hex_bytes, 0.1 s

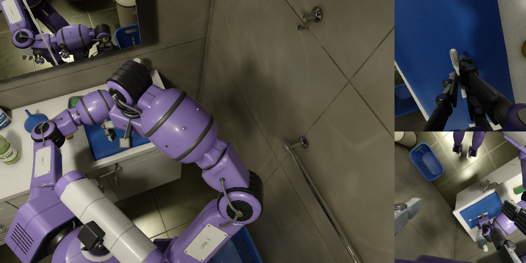R -98 732 360, 0 100 0, -93 0 38, 128. L -240 1294 739, -7 100 6, -29 -7 95, 9. Camera 1368, 6 88 47, 100 -7 0

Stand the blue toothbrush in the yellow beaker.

80080080080080080000082286B7407348A0907F50
